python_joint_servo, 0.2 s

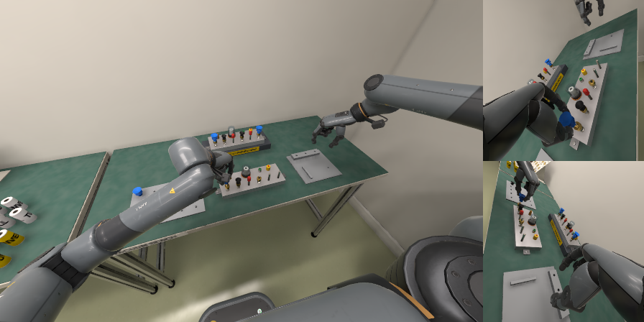R joints 84 102 -92 92 139 -55 -58, 542 -451 141, 2 3 -100, 66 75 4, 29, tips 17 15 123, 26 77 125, 6 44 75, -13 40 67. L joints 41 31 -50 124 32 -83 41, 493 -49 97, 2 -3 -100, -80 60 -4, 12, tips 16 -26 123, 25 -63 125, 6 -45 63, -14 -43 56. Torso joints 609. Base. Head -14 45. Camera 129 -19 536, 69 -17 -71, -24 -97 0
right.servo_j([1.462, 1.782, -1.611, 1.607, 2.434, -0.952, -1.004])
right.gripper.move(0.029)
right.move_thumb(0.017, 0.015, 0.123)
right.move_index(0.026, 0.077, 0.125)
right.move_middle(0.006, 0.044, 0.075)
right.move_ring(-0.013, 0.040, 0.067)
left.servo_j([0.716, 0.544, -0.880, 2.158, 0.553, -1.443, 0.707])
left.gripper.move(0.012)
left.move_thumb(0.016, -0.026, 0.123)
left.move_index(0.025, -0.063, 0.125)
left.move_middle(0.006, -0.045, 0.063)
left.move_ring(-0.014, -0.043, 0.056)
torso.move(0.609)
base.move(0.000, 0.000, 0.000)
head.move(-0.239, 0.784)

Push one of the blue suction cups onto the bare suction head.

right.move_thumb(0.018, 0.015, 0.123)
left.servo_j([0.708, 0.540, -0.893, 2.155, 0.537, -1.434, 0.711])
left.gripper.move(0.000)
left.move_thumb(0.018, -0.035, 0.122)
left.move_index(0.024, -0.054, 0.123)
left.move_middle(0.006, -0.044, 0.064)
left.move_ring(-0.013, -0.043, 0.056)
